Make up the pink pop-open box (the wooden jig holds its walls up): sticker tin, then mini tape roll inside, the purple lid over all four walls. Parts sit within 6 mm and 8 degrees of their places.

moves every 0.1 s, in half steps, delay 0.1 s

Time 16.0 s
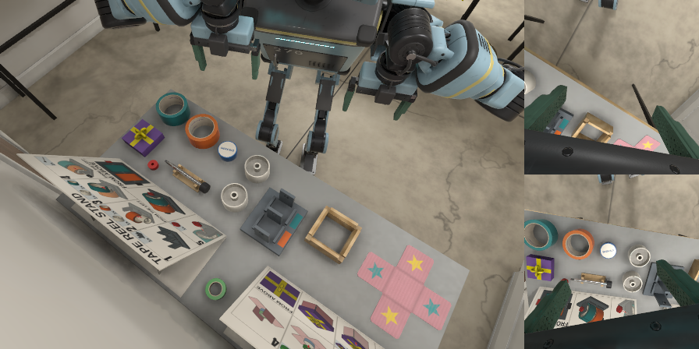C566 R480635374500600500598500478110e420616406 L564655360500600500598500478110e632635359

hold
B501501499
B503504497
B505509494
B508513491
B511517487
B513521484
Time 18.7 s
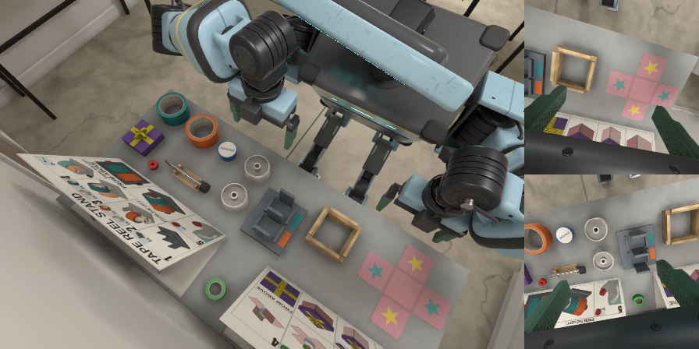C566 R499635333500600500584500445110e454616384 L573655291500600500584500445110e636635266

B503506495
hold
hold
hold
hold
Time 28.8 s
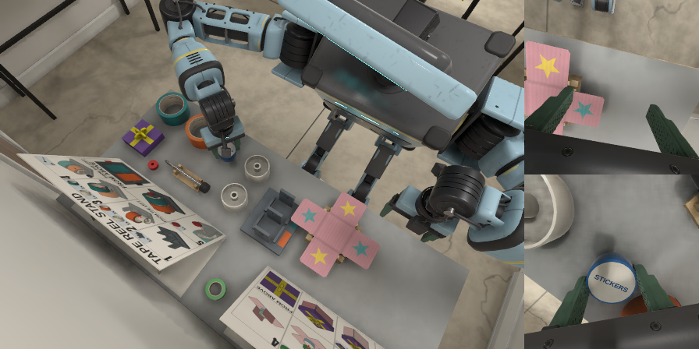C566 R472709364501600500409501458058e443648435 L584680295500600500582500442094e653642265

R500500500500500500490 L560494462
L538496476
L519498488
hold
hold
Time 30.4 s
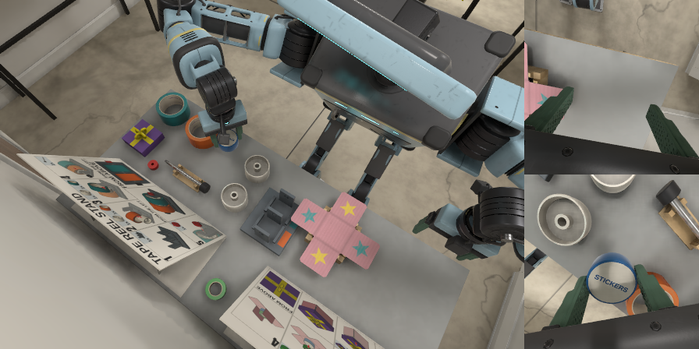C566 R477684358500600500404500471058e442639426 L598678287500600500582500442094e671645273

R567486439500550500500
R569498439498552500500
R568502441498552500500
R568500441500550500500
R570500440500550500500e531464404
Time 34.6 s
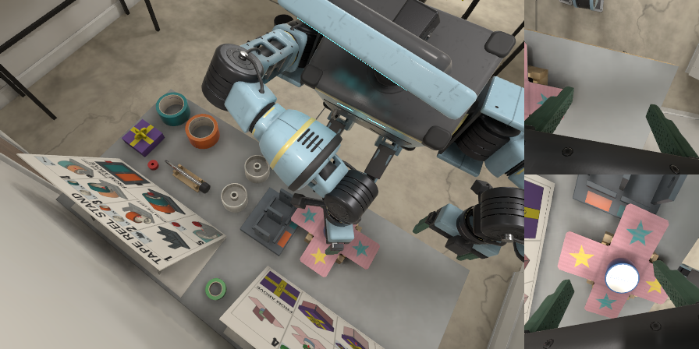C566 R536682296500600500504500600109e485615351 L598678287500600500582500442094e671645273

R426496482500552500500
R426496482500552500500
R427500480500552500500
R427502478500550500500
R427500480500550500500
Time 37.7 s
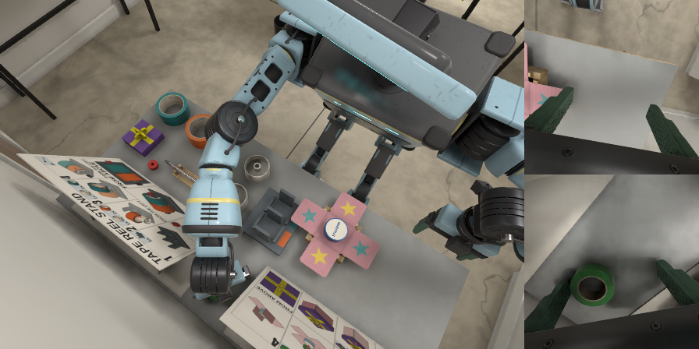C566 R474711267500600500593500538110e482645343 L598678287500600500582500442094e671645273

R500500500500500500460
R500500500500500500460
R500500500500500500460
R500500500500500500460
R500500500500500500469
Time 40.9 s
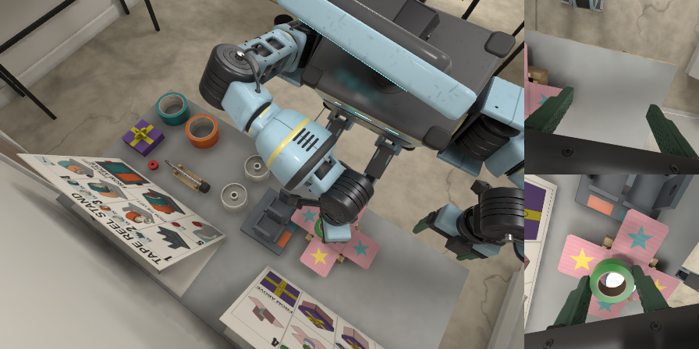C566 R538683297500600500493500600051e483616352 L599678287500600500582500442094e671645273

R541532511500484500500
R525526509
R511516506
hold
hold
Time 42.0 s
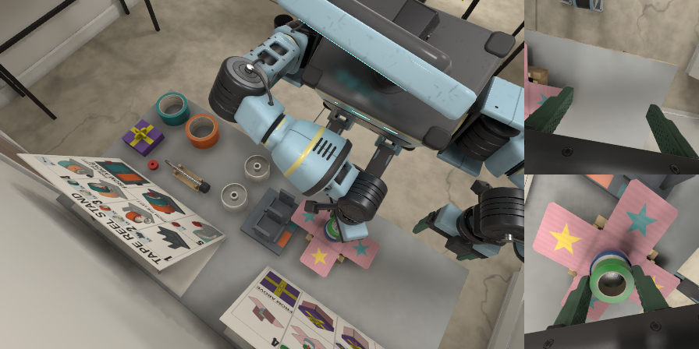C566 R546691299500600500483500599051e488619347 L598678287500600500582500442094e671645273

R499510496
R498508498498498502500
R500508500495498503500
R500510500493500505500
R500514500492500507500
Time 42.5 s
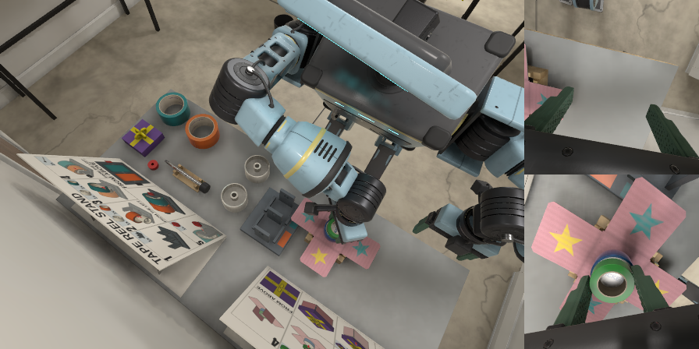C566 R546693299499600497483502598051e488620347 L598678287500600500582500442094e671645273

R502516502492500507500
R502520502493500505500
R502524502495500503500
R501526504498500502500
R502528502
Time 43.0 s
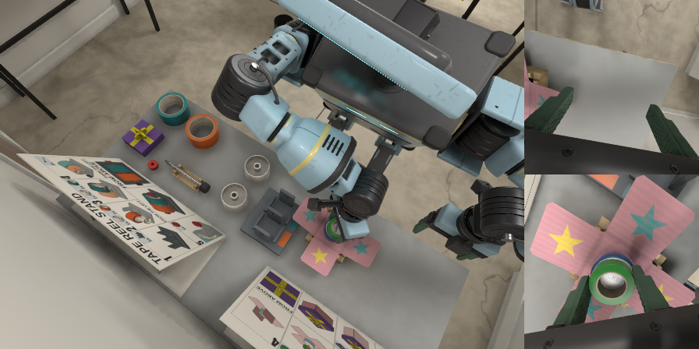C566 R546694299494599492483507598051e489618347 L599678287500600500582500442094e671645273

R500532500
R500532498e506508493
R498530498e505504495
R500530500e503508495
R500536500
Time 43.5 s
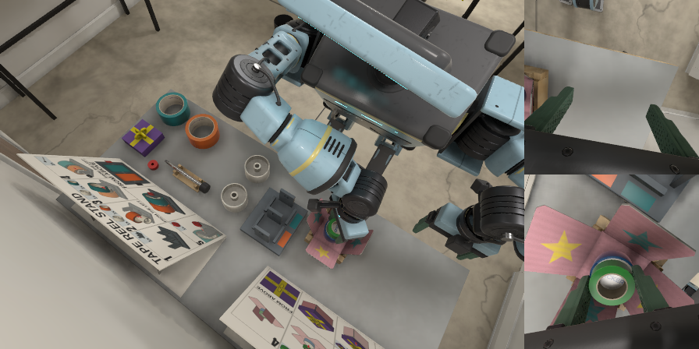C566 R546696299495600492483507598051e490618347 L599678287500600500582500442094e671645273

R502538500
R500534498500500498500
R497526495507500495500
R497516497511500494500
R498510498510500492500
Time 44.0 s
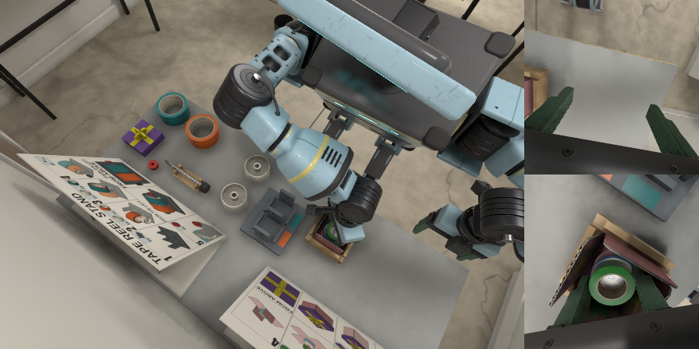C566 R546703298496600495483505598051e490621345 L598678286500600500582500442094e671645273

R498510498508500493500
R498510498505500497500
R500512498
R500512500
R498512500
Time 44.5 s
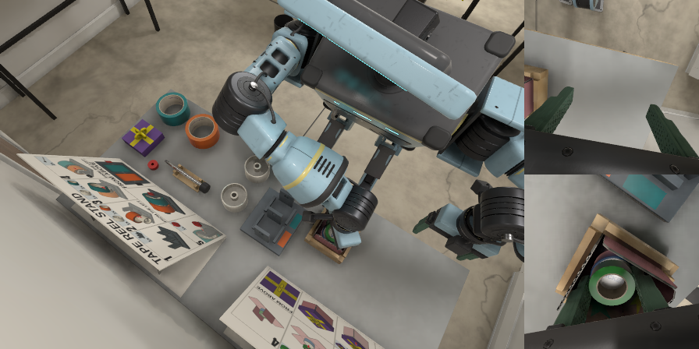C566 R546705298500600500483500598051e489625344 L599678287500600500582500442094e671645273

R500506500
R500502500
R500498500500500500514
R500496500500500500507
hold
R497498495500502500497
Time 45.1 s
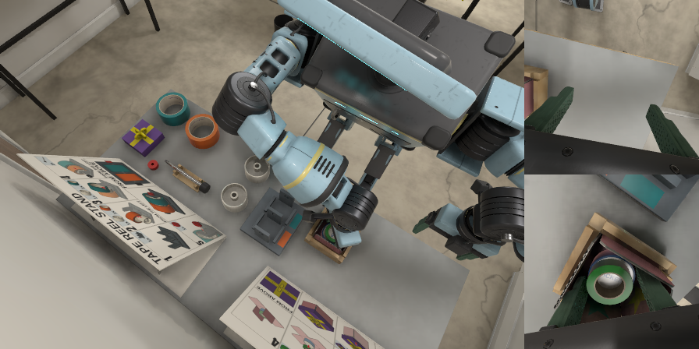C566 R546705299500600500482500598058e489625344 L599678287500600500582500442094e671645273

hold
R498498498500500500503
hold
hold
hold
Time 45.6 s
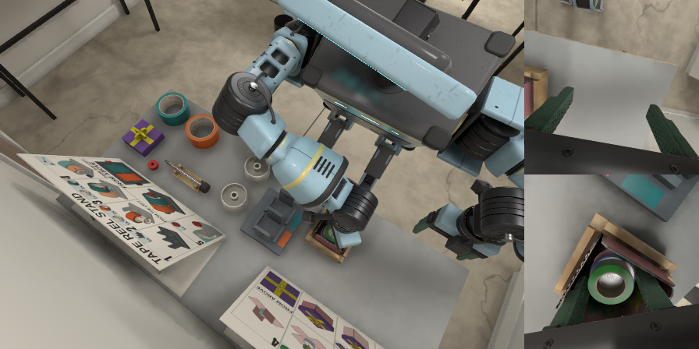C566 R546705299500600501482499598057e489626344 L598678287500600500582500442094e671645273

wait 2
R499486496
R499470496
R497438497
R491414502
R474414517498496500500
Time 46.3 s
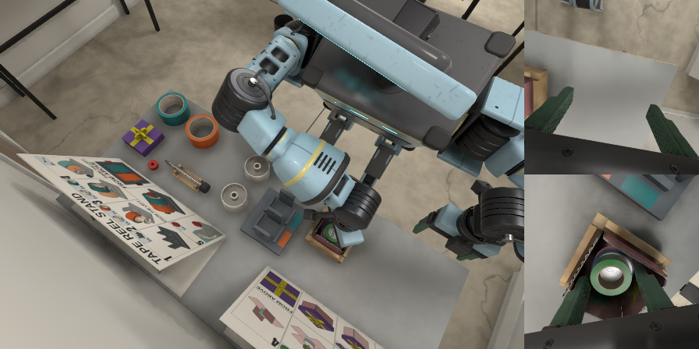C566 R546698298500600500483500598058e488622345 L599678286500600500582500442094e671645273

R450430532500492500540
R423460545500488500540
R407486549500486500540
R403498552502484500530
R403498551502484500500e428502574
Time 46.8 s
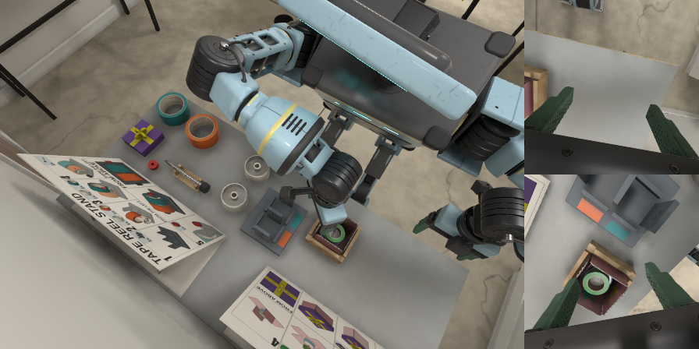C566 R530683307500600499475501597090e474616359 L598678287500600500582500442094e671645273

R403500551500486500500
R401500552500486500500
R400500554502484502500
R404498557502484502500
R404496555500484500500
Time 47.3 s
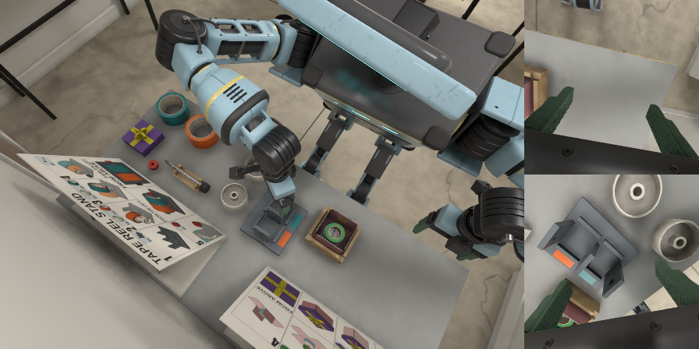C566 R504683321500600500461501592106e455619381 L598678287500600500582500442094e671645273

R405496553500484500500e456540591
R405498553502484500500e463546586
R406500555502486500500e472538590
R404502557500486502500e482530590
R402502556500484502500e489528588
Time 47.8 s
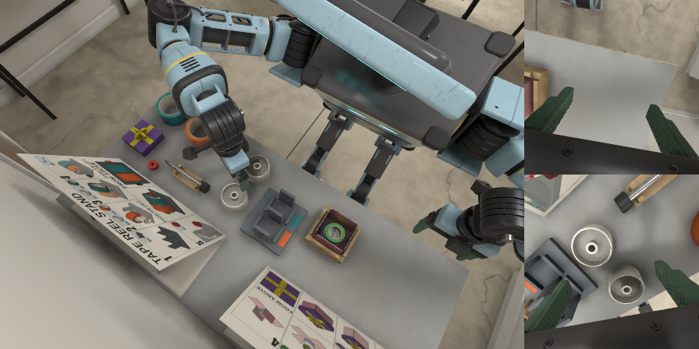C566 R475682338501600500446501584106e443631411 L598678286500600500582500442094e671645273

R398498554502484500500
R397496551502486500500
R400496554500486500500
R405498559500484502500
R408502558500484502500
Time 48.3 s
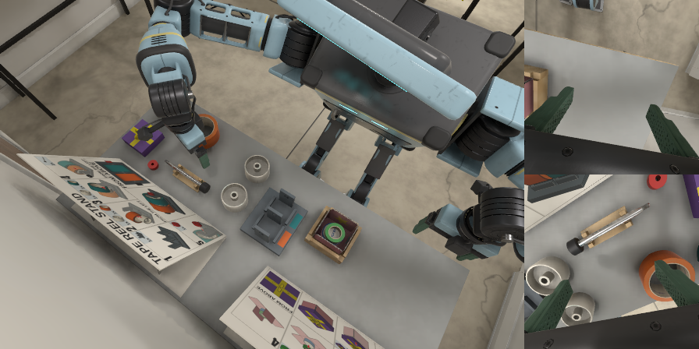C566 R450682351501600500436501577106e443637427 L598678286500600500582500442094e671645273

R407504553500484502500e509514545
R407502553502484500500
R409500552502484500500
R407510551500486502500
R410522548500486502500
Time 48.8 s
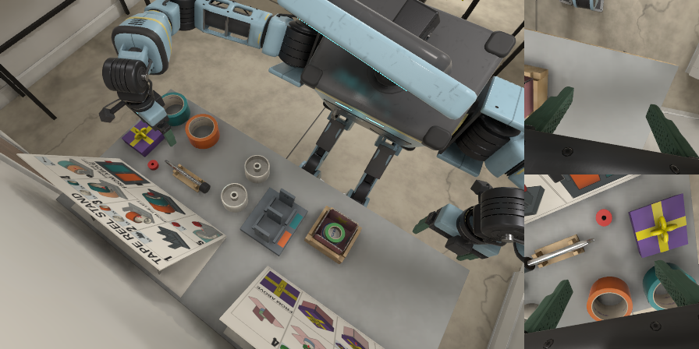C566 R422683368501600500424501565106e445643440 L598678287500600500582500442094e671645273

R422542538500490500500
R441556528500494500500
R464552517
R482538508
R493520503
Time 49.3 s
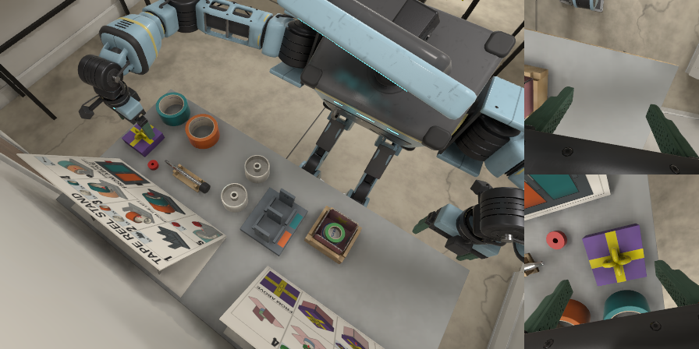C566 R406694376501600500420501560106e445647442 L598678287500600500582500442094e671645273

hold
hold
hold
R498516500
R496534499
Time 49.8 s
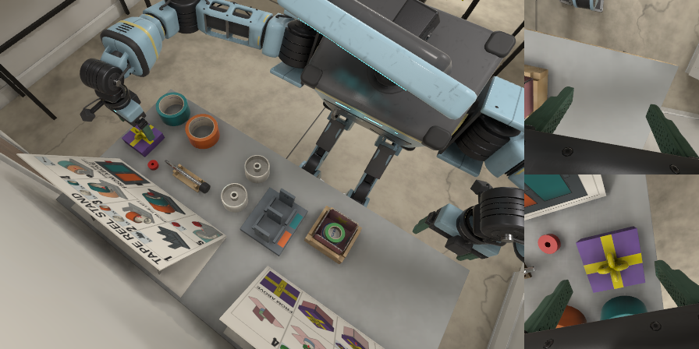C566 R406697376501600500420501560106e445647442 L599678287500600500582500442094e671645273

R496550499
R498556498500500502500
R500546498
R502530498
R500514500
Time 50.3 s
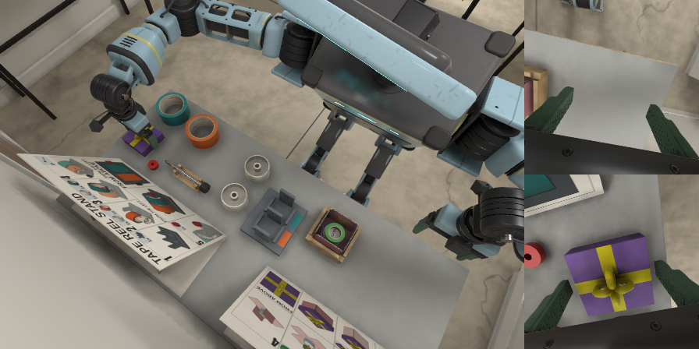C566 R405708376500600500420500560106e445650442 L598678287500600500582500442094e671645273

R500504500
hold
R500500500500500500473
hold
hold
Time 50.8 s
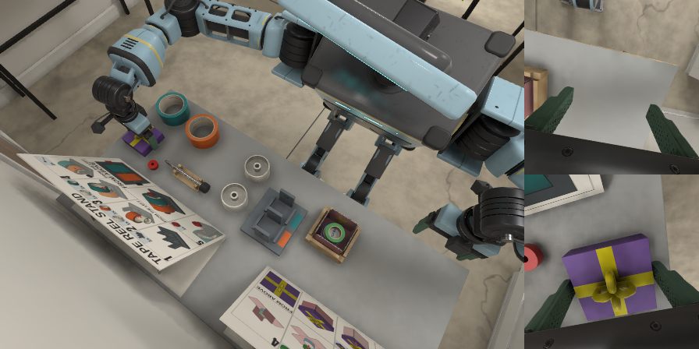C566 R405710376500600500420500560089e445650442 L598678287500600500582500442094e671645273

hold
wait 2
R500486500
R500468500e500486500 Le500500502
R500438500
R501414496
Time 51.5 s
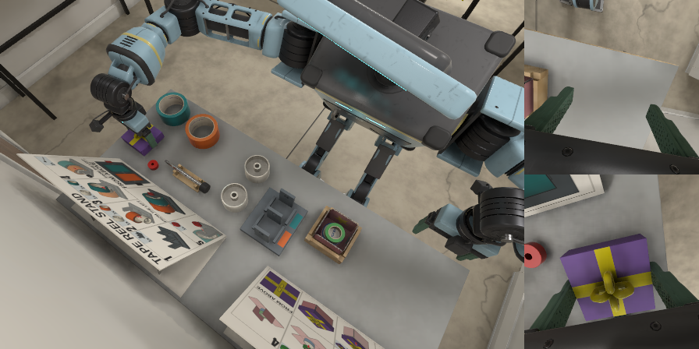C566 R405705376500600499420500560088e445648442 L598678286500600500582500442094e671645273

R515404489
R534406477
R561438464
R586472455502498498500
R595492451e498486483
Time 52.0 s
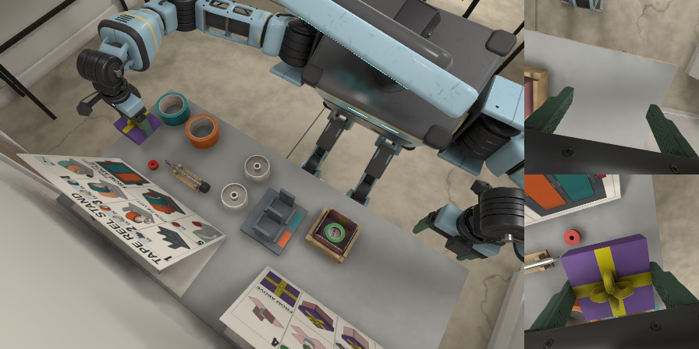C566 R413684371499600499420500560088e444644440 L599678287500600500582500442094e671645273

R597496448e496482479
R599496448e495482474
R602496446e494482464
R604500447e493480456
R604504447e495476450
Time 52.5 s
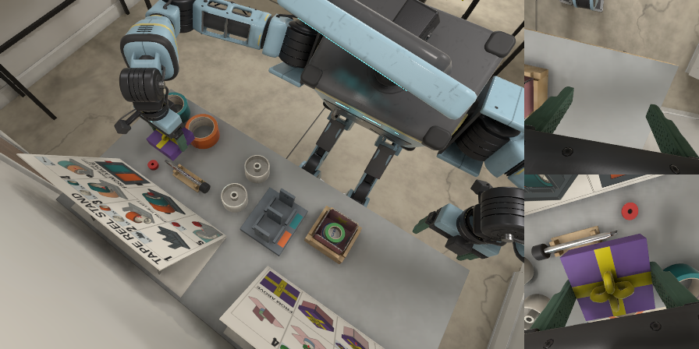C566 R439682357500600500420499559088e443640433 L598678287500600500582500442094e671646272

R600504444498498500500
R596502443
R596500445
R596500445e507470420
R593502447e512470417
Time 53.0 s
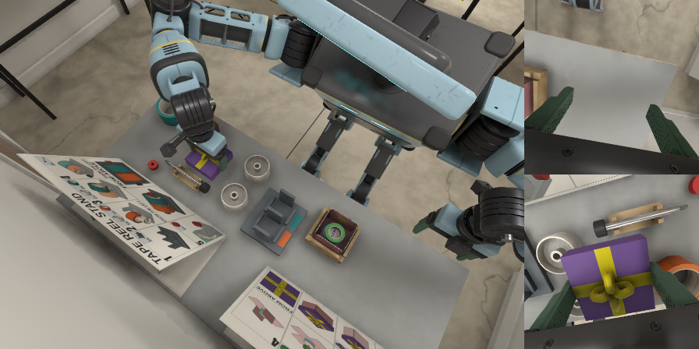C566 R469683341499600500419500559088e443631411 L598678287500600500582500442094e671646272

R591502448e516474416
R593500451e523476413
R597500451e530476410
R600500446e539476404
R599500442500498498500e546480403
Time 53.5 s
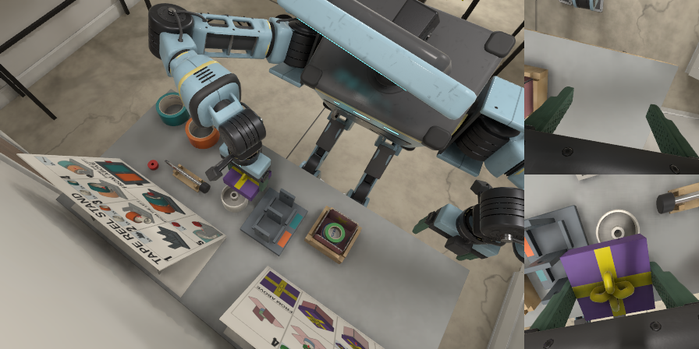C566 R492683329499600500419499559088e448626392 L598678287501600500582500442094e671645272

R596502443e551486407
R594504445e558488410
R595502447
R600500446
R603498449
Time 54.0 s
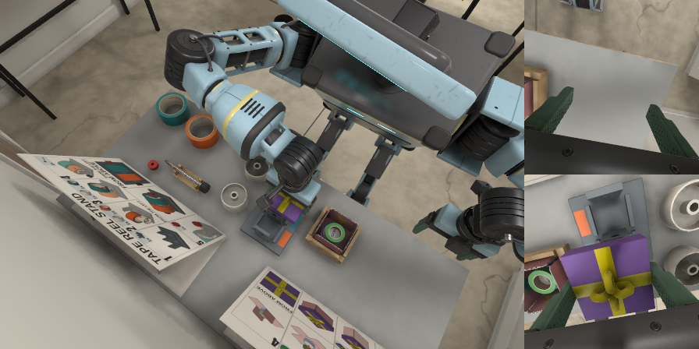C566 R518684314500600501419500558088e463621366 L598678287501600500582500442094e671646272

R600500454
R585504459
R565510463498498500500
R543516472
R527516481
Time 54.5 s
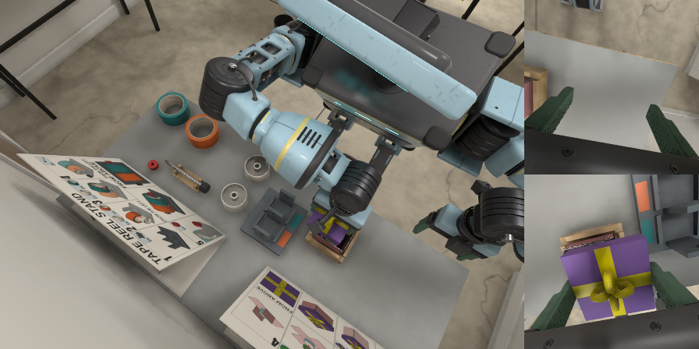C566 R543684301500600500418500558088e482622349 L599678286500600500582500442094e671646272

R514510491
R505504497
hold
hold
hold
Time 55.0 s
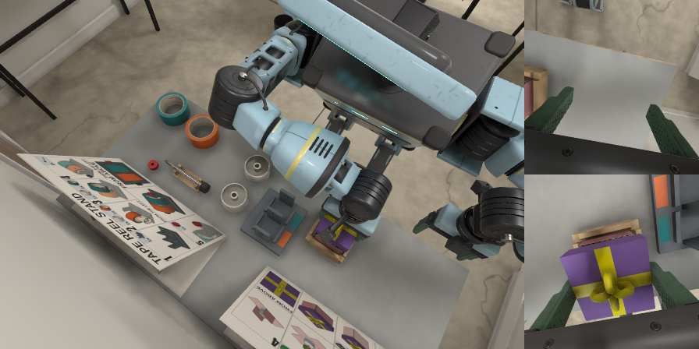C566 R546687299500600500418500557088e486623346 L598678287500600500582500442094e671646272

R500502502496500499500
R499504506490500498500
R496506507488500499500
R496506507488502499500e487488514
R497508505488502497500e485492513
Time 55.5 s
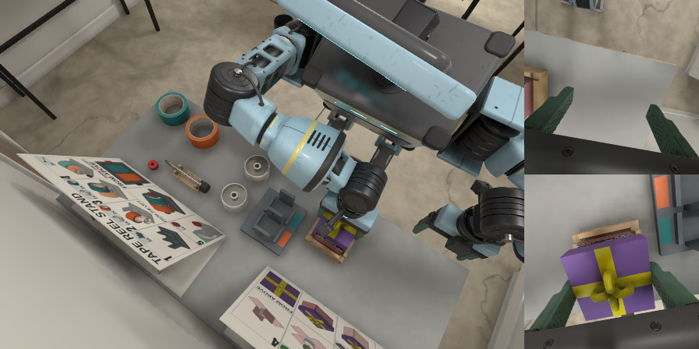C566 R546688300501600493418505557088e484623348 L598678287500600500582500442094e671646272

R499508504488500497500e485496511
R500508502e493500505
R500508498e500500500
R501508494500500500500
R504504493
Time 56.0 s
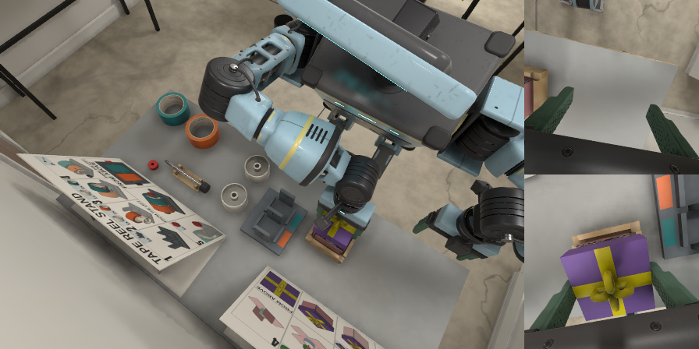C566 R546690301502599487418509557088e481622350 L598678287500600500582500442094e671646272

R504502491
R504500491
R504500491502500500500
R502502490508500502500
R502506492514500503500
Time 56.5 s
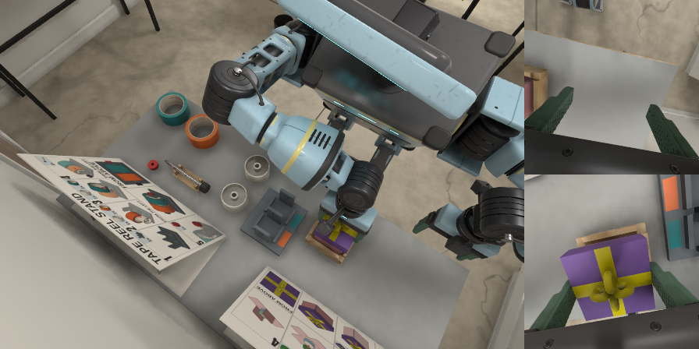C566 R547691298502599489418508557088e483622348 L598678287500600500582500442094e671646272

R501510494514500501500
R498512498512500501500
R498514500508500502500
R500514500
R500510502
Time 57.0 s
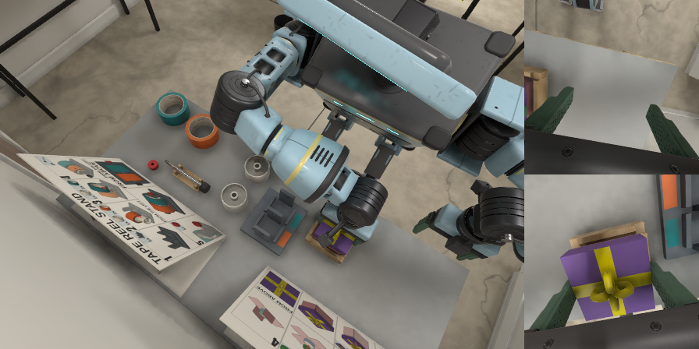C566 R546693298500600500418500558088e487626345 L598678287500600500582500442094e671646272

R499510504
R499510504
R499510504
R500510502
R500512502
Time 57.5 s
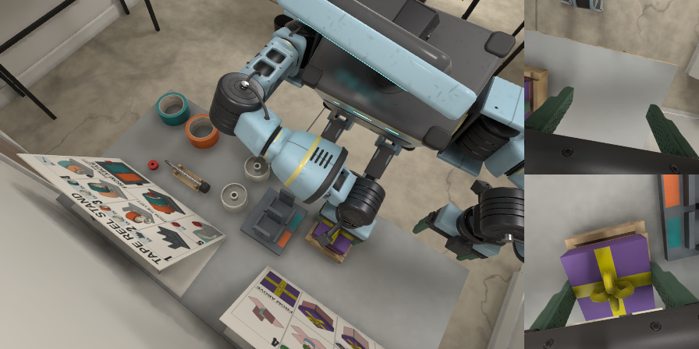C566 R546696299500600500418500558088e486627345 L598678287500600500582500442094e671646272

R500512502
hold
hold
R500500500
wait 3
R500500500500500500518
hold
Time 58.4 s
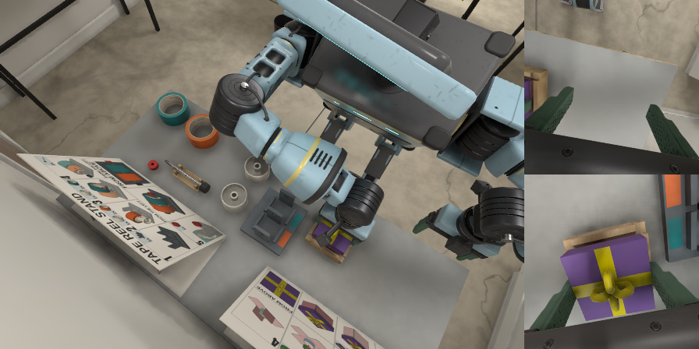C566 R546697299500600500418500558088e486627345 L598678287500600500582500442094e671646272

hold
hold
R500498500
R500488500
R500472500
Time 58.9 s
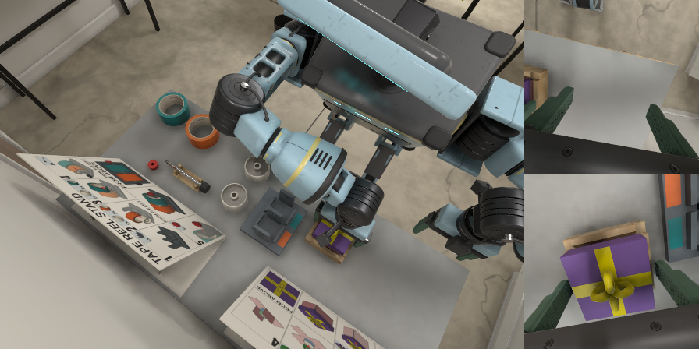C566 R546697299500600500418500558106e486627345 L598678287500600500582500442094e671646272

R500444500
R502420498
R504406499
R504410499
R502432500
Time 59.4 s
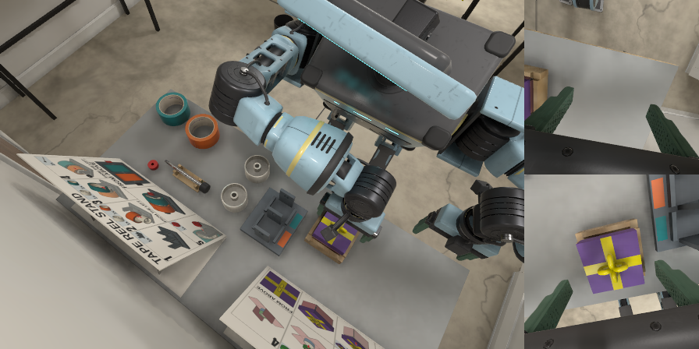C566 R547678299500600499418500558106e487618348 L598678287500600500582500442094e671646272

R500458500
R498482500
hold
R500500500
hold
